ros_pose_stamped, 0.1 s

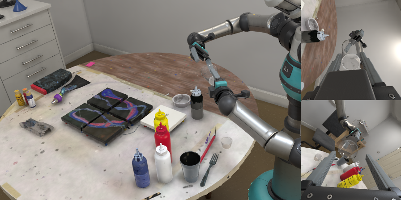R 348 -182 1033, 0 100 -8, 68 6 73, 80. L 339 -72 1032, 0 -100 -9, 0 -9 100, 48. Camera 597 1051 1702, 0 -84 -55, -99 8 -11
right_pose: {position: {x: 0.3482, y: -0.1822, z: 1.0327}, orientation: {x: -0.272, y: -0.683, z: -0.631, w: 0.248}}
right_gripper: {position: 0.0800}
left_pose: {position: {x: 0.3386, y: -0.0724, z: 1.0315}, orientation: {x: 0.739, y: -0.001, z: -0.001, w: 0.674}}
left_gripper: {position: 0.0482}

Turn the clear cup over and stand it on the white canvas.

right_pose: {position: {x: 0.3461, y: -0.1759, z: 1.0344}, orientation: {x: -0.272, y: -0.666, z: -0.644, w: 0.261}}
left_pose: {position: {x: 0.3429, y: -0.0695, z: 1.0342}, orientation: {x: 0.720, y: -0.001, z: 0.000, w: 0.694}}
left_gripper: {position: 0.0446}
